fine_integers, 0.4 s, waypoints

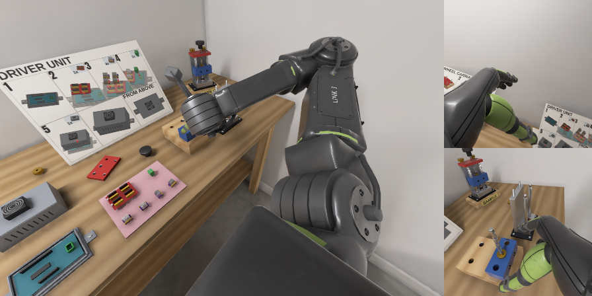R 411 -350 120, 64 -1 -77, 0 -100 0, 96, tips 15 -12 123, 23 103 125, 6 106 125, -10 40 66, -21 39 59. L 397 192 466, 65 -64 -41, -76 -54 -37, 96, tips 15 12 123, 21 -106 124, 4 -106 125, -13 -107 122, -28 -104 102. Base. Head -50 45. Camera 73 -62 441, 45 -54 -71, -76 -64 0
41091,-34982,11967,29460,-45,10734,9600,1466,-1176,12263,2343,10313,12517,594,10633,12491,-1022,4025,6573,-2126,3936,5923,39739,19244,46572,20606,-13980,15799,9600,1501,1195,12309,2112,-10563,12425,397,-10617,12531,-1257,-10691,12154,-2815,-10436,10223,0,0,0,-8705,7870

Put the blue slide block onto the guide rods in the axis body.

44534,-34926,7774,29463,-47,10719,9600,1476,-1154,12318,2369,10554,12423,590,10653,12488,-1028,4015,6564,-2091,3941,5934,39796,19267,46550,20605,-13976,15806,9600,1500,1195,12310,2112,-10562,12425,397,-10616,12531,-1257,-10692,12153,-2815,-10435,10223,-3,-16,-1,-8699,7870
